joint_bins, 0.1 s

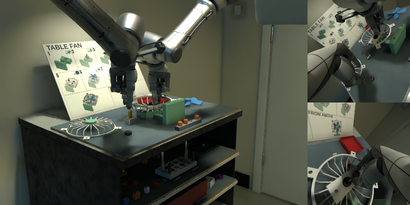R joints 78 21 -109 91 58 -86 155, 630 -65 62, 0 0 -100, 54 -84 0, 14, tips 15 29 134, 17 72 136, 7 47 76, -11 44 68. L joints 78 55 -125 125 2 -51 114, 520 145 112, 0 0 -100, -94 35 0, 17, tips 15 -27 134, 16 -74 136, 7 -47 80, -11 -43 71. Torso joints 834. Camera -245 675 346, 75 -62 -25, -64 -77 -2

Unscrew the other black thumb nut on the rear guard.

128 128 128 128 128 128 128 22 129 130 129 129 126 128 128 128 128 128 128 128 128 128 128 128 128 128 128 43 128 128 128 128 128 128 128 128 128 128 128 128 128
